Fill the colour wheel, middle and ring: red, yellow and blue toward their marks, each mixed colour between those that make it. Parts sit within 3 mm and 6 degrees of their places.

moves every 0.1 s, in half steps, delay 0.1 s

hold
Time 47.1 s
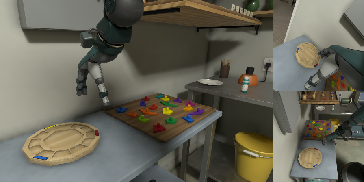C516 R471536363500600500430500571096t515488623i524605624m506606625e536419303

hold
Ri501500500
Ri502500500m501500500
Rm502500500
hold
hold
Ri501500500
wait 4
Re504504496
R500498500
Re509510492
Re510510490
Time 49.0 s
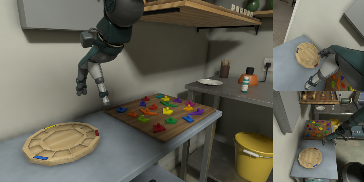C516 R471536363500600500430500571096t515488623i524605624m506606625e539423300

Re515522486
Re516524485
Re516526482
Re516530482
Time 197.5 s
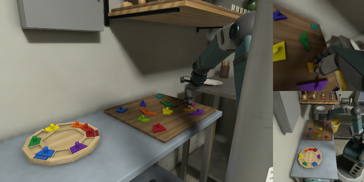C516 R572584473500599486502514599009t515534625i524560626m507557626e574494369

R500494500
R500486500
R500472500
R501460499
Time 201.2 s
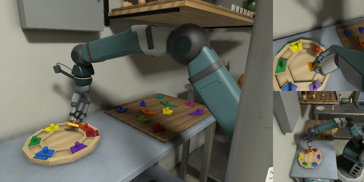C516 R441573400473580447523559577007t515536624i524557626m507557625e528504360

R493522496
R500520500
R501520499
R496518493501498501500
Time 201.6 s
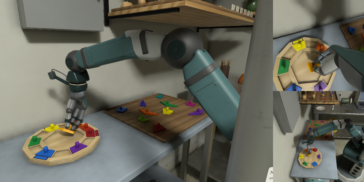C516 R440578399473580447524559577006t514536624i524556625m506558626e527505361

R491520484501496501500
R489522480500496500500
R492524483500496500500
R495518488t501506499i500501501
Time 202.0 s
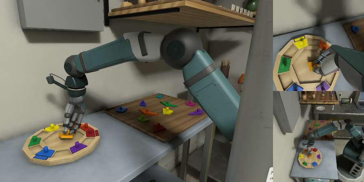C516 R438581396474580446522559578008t513533625i524556625m506555625e526506360

hold
Ri500499500m501504502
R499512496
Rt501505498m500503501
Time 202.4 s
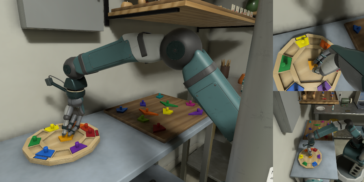C516 R438582396474580447521559578007t514532625i524556625m506553624e526506360

R496506496t500502500m500501501
R496500496t500499500i500501500m500502500
R497498494t500497500i500504500m500504500
R499494496t500495500i500506500m500506500
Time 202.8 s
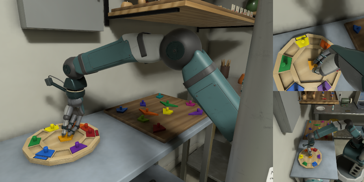C516 R438582395474580446521559578009t514531625i524557625m506553624e526506359

R500484497t501494499i500510500m500513501
R500476500500496500500t501497499i500510500m500514501
R500472500503486503500i499505500m501509501
R499476499507474507500t501501500i499500500m501502501
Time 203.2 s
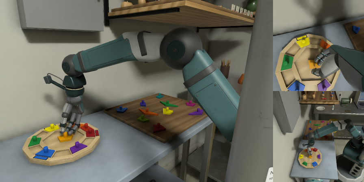C516 R438579395475580446521559578025t514526624i524566625m506565624e526505359

R497484497512458513500i500498500
R497492497519442515500m500498500
R496496496523432516500
R496496496529428517500
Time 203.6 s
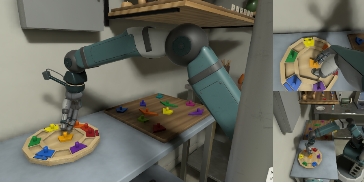C516 R437576395486584448487551585025t515527624i524566625m507567625e531502357

R496498493533426515500
R496498493536426515500
R496498493539428513500
R499498493541430511500
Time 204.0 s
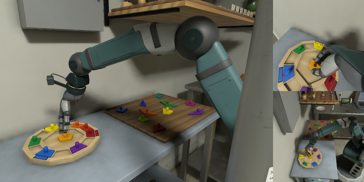C516 R437576394499594466440527575024t515527624i524566625m507566625e535498354

R500498492541438508500
R500498492537448507500
R502498493528462507500
R500500494518476505500
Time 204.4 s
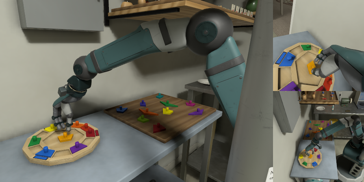C516 R437575394503600490414507551024t515527624i524566625m507566625e539496351

R500500497508488500500
hold
R500500500500500500500
hold
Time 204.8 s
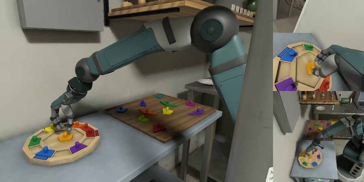C516 R437575394502600499409502541024t515527624i524566625m507566625e540495350

hold
R500516503
R497532506
R497536506
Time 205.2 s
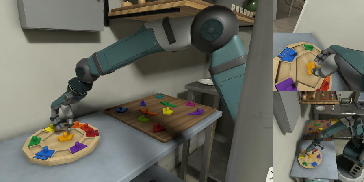C516 R437576394502600499409502542024t515527624i524566625m507566625e540495350

R500526503
hold
hold
hold
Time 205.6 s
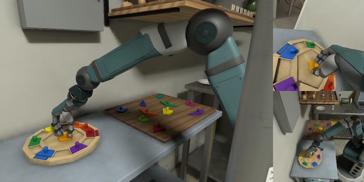C516 R437582394502600499409502542024t515527624i524566625m507566625e538496351

Rt500505500i500496500m500495500
R500502500
Rt500505500i500496500m500495500
Rt500505500i500496500m500495500
Rt500505500i500496500m500495500
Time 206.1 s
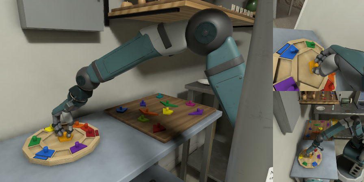C516 R437582394502600499409502542014t515532625i524562625m507561625e538496351

Rt500505500i500495500m500495500
Rt500505500i500495500m500495500
Rt500500499i500497500m500500499
Rt500505498i499499499m500499499
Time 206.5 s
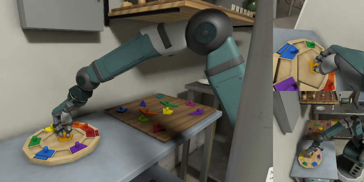C516 R437582394502600499409502542006t515536625i525558626m507556626e538496351

hold
Rm500498500
Ri499498499
R500494500m500497499
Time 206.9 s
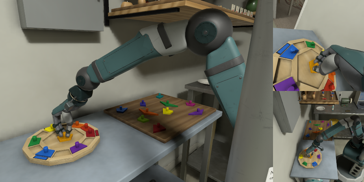C516 R437582394502600499409502542006t515537624i524558625m507557625e538496351

R501488499
R498482504500502500500
R495480515
R485482536503502500500
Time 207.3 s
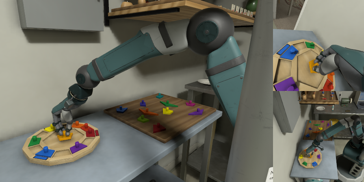C516 R437579395502600499409502542006t515536624i523558625m507556625e538496351

R475488561503504500500
R467494582504506502500
R463502595506506500500
R469504587506504500500
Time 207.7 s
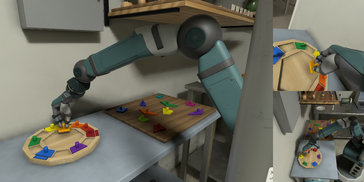C516 R431577408502600501411501545006t515536624i523558625m507556625e531502358

R479506563
R492502535504502502500
hold
R501500504
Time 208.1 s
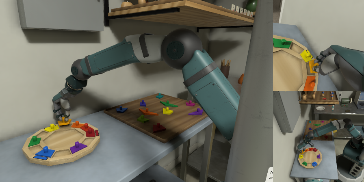C516 R427578419502600504412500547006t515536624i523558625m507556625e527506363

hold
hold
R503504497
R504510496
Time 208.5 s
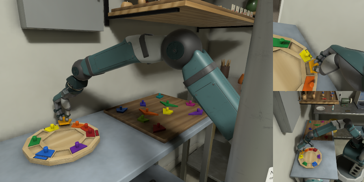C516 R427578419502600504412499547006t515536624i523558625m507556625e528506363

R502514496
R500514497
R500510494500500500500
R503506492
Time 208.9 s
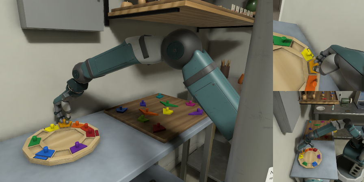C516 R428581418501600504412499547006t515536624i523558625m507556625e528506362

R505504487
R508502485500498500500
R508502485
R506502489
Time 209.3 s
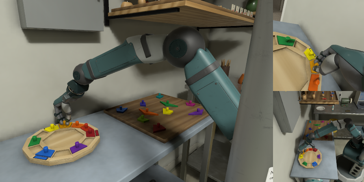C516 R429581416501600504411499546006t515537624i524559625m507557625e529504361

R502506493
R499510496
hold
hold
